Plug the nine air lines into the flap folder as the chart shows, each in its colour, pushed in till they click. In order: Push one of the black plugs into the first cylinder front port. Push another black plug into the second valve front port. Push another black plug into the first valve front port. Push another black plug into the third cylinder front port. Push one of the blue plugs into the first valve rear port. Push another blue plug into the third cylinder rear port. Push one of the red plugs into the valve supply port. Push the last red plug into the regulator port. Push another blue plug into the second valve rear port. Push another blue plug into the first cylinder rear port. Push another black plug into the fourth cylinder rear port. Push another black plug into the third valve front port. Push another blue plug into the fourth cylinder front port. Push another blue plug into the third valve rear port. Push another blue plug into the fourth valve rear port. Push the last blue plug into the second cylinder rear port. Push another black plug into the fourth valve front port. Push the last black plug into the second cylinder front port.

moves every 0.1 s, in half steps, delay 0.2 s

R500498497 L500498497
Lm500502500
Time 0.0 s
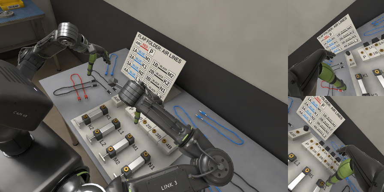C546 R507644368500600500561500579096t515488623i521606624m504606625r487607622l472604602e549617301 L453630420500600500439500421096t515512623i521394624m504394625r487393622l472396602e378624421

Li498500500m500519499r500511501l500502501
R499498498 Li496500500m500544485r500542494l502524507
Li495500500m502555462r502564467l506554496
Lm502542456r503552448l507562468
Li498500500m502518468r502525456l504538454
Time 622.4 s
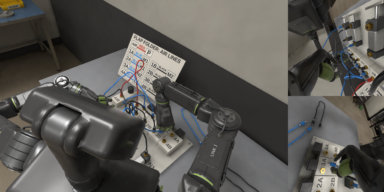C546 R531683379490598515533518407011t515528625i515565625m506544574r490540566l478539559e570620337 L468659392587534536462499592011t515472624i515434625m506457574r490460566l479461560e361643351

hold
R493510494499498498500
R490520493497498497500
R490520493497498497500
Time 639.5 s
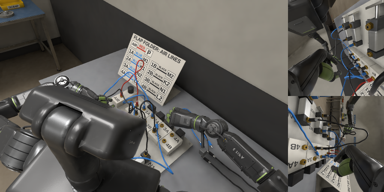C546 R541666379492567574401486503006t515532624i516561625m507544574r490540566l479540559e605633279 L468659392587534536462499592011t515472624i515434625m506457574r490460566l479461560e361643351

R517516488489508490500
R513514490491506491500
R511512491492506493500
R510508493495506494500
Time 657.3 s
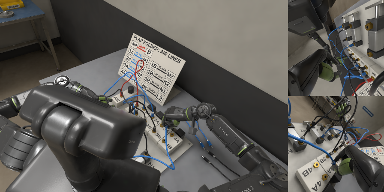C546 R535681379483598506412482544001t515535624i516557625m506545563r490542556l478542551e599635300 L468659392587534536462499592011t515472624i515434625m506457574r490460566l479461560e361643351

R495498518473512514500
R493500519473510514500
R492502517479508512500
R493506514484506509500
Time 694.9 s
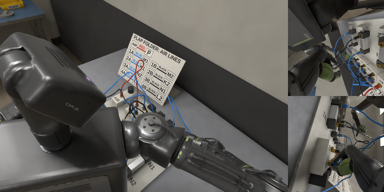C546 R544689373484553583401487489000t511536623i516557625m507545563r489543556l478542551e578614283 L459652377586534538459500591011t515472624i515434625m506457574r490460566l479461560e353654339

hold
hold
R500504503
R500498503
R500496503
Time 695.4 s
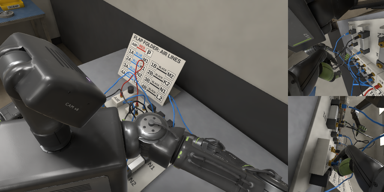C546 R544689373483554583402487489000t510537623i516558626m507545563r489543556l478542551e578614284 L458652377586534538459500591011t515472624i515434625m506457574r490460566l479461560e353654339

R500494503
R500494503
hold
hold
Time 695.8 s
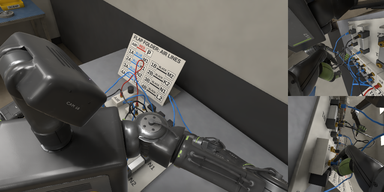C546 R544689373484555582401487489000t512536623i517558626m507545563r489543556l478542551e578613284 L459652378586534538459500591011t515472624i515434625m506457574r490460566l479461560e353654339

R499496502
Rt502515494i502483493
R499498502t500501500i500500501
Rt500498500i500502500
Rt500496500i500504500
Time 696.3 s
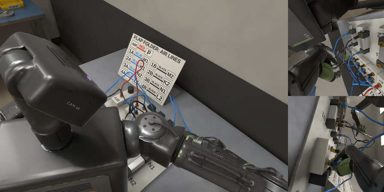C546 R544689374484555582401487489000t512536624i516558626m507545563r489543556l478542551e579613284 L459652378586534538459500591011t515472624i515434625m506457574r490460566l479461560e353654339

R501492490t501492500i499508499m500500502r500499502l500499501
R505482473t502492500i499508499m500497504r500499504l501497503
R517470456t502496500i499504499m500499507l500498505
R532456451m500500504r501497504e481444470
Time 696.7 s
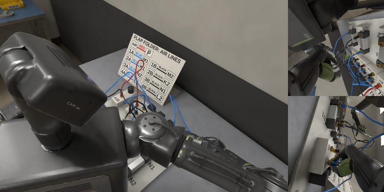C546 R544688373484555582401487489007t512531624i516562626m507545563r490542557l478541551e578612283 L459652378586534538459500591011t515472624i515434625m506457574r490460566l479461560e353654339

R543446450t501502500i500498500m500500503r500499505l500500502e486420488
R551442451502500501500t501501501m500500502r500499505l501500502e489410504
R540452463e492430509
R519476485m499500502r500500502l500500502
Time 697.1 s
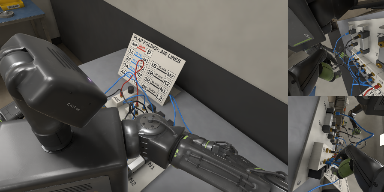C546 R551679363484555582401487489013t514527624i515567625m507543569r490540562l478539556e574600277 L459652377586534538459500591011t515472624i515434625m506457574r490460566l479461560e353654339

Rm499500502l500500502
Rm500500502
Rm500500502
R499498502m500500502l500500501
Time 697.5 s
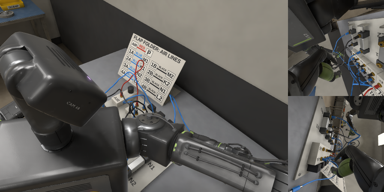C546 R556673358484554582401487489012t515528625i515566625m506543571r490540566l478539558e573591278 L459652378586534538459500591011t515472624i515434625m506457574r490460566l479461560e353654339

R505498507501504496500m500501502
R517498514502508494500e502496504
R527498524504512490500
R540498533505516486500e506494511
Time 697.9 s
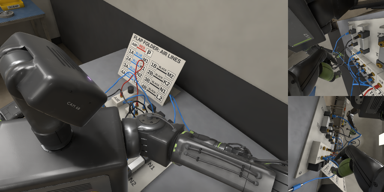C546 R558673359486554583401489491012t515528625i515566625m506543574r490540566l478539559e573591278 L459652378586534538459500591011t515472624i515434625m506457574r490460566l479461560e353654339

R555496540506522481500e507492514
R567496545507526477500e507492517
R578494550507530474500e507494517
R593492549504534471500e507492517
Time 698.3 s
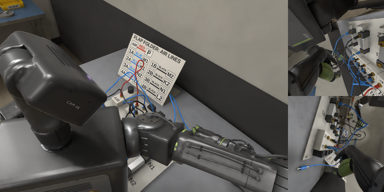C546 R569673367504551586400500505012t515528625i515565625m506544574r490540566l478539560e574590281 L459652378586534538459500591011t515472624i515434625m506457574r490460566l479461560e353654339

R602490547501538469500e507490519
R609488542498540466500e508490521
R616488532493542465500e507490522
R615488521488544465500e509492524
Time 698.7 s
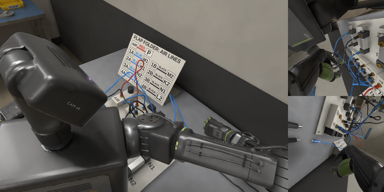C546 R591672378537545581407521530012t515528625i515565625m506544574r490540566l478539560e576588285 L459652378586534538459500591011t515472624i515434625m506457574r490460566l479461560e353654339

R611490510481544467500e509492526
R602492499474542472500
R590496488469540478500
R574500480464538484500e509498532
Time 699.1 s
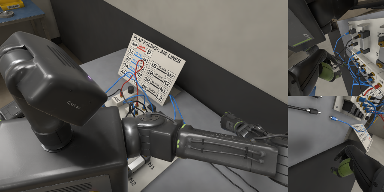C546 R618670381570540559429547552012t515528625i515565625m506544574r490540566l478539560e578585291 L459652378586534538459500591011t515472624i515434625m506457574r490460566l479461560e353654339

R552510474458532490500e512506529
R528522471453522499500e515514532
R511528475449514503500e517522536
R489536482448504511500e518530543
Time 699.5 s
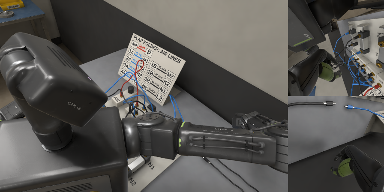C546 R633672375585545527448568551012t515528625i515565625m506544574r490540566l478539560e580585298 L459652378586534538459500591011t515472624i515434625m506457574r490460566l479461560e353654339

R471536488447494518500e517532544
R458532493449486522500e516532546
R447526494451482529500
R439518497457478534500e511532545
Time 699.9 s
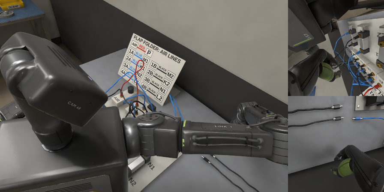C546 R630681371580560507441578521012t515528625i515565625m506544574r490540566l478539560e584590306 L459652378586534538459500591011t515472624i515434625m506457574r490460566l479461560e353654339

R432512502461476538500
R428504503464474541500
R428496503469472542500
R431488506474470541500e504528538
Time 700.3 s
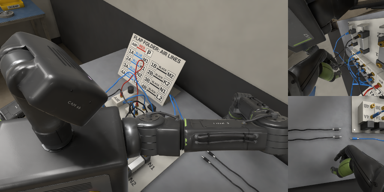C546 R615685371561579497421560486012t515528625i515565625m506544574r490540566l478539560e586596315 L459652378586534538459500591011t515472624i515434625m506457574r490460566l479461560e353654339

R435484507477472541500
R441482507481474540500
R448480505485476535500
R456478504489480530500
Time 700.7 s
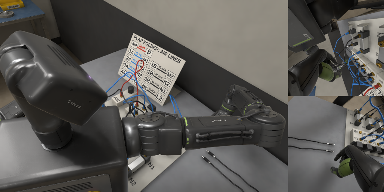C546 R600684372535593492414529459012t515528625i515565625m506544574r490540566l478539560e587602324 L459652378586534538459500591011t515472624i515434625m506457574r490460566l479461560e353654339

R462480504492482527500
R469484502494486522500
R479486500497490516500
R487490499498494509500
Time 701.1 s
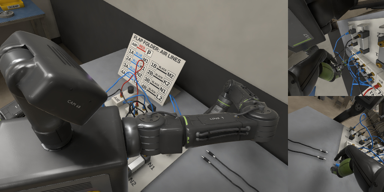C546 R590680373514598489417506444012t515528625i515565625m506544574r490540566l478539560e587604329 L459652378586534538459500591011t515472624i515434625m506457574r490460566l479461560e353654339

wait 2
R500498497500500500500
hold
R493502499497500497500
R480520504488500492500
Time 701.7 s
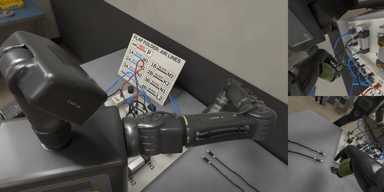C546 R588679374509599488419500441012t515528625i515565625m506544574r490540566l478539560e586605331 L459652378586534538459500591011t515472624i515434625m506457574r490460566l479461560e353654339

R471536509481500486500t500501500
R468542512476500482500
R467542514476500482500
R467542514476500482500
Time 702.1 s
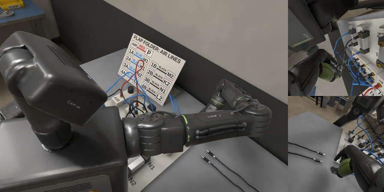C546 R584684375516596477419500441011t515528625i515565625m506544574r490540566l478539560e585609339 L459652378586534538459500591011t515472624i515434625m506457574r490460566l479461560e353654339

R470538511479500484500
R479532503488500489500
R487524499
R491522498
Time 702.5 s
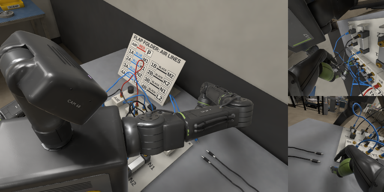C546 R578693377527589463419500441011t515529625i515565625m506544574r490540566l478539560e581615349 L459652378586534538459500591011t515472624i515434625m506457574r490460566l479461560e353654339

R493520499
hold
hold
hold
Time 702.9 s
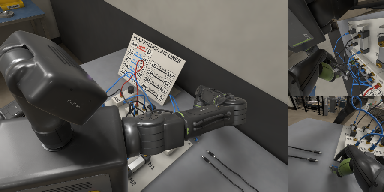C546 R576698377529588461419500441011t515529625i515565625m506544574r490540566l478539560e580618352 L459652378586534538459500591011t515472624i515434625m506457574r490460566l479461560e353654339

hold
R498498499500500500500
R497500500
R498506506
R498510511502498501500
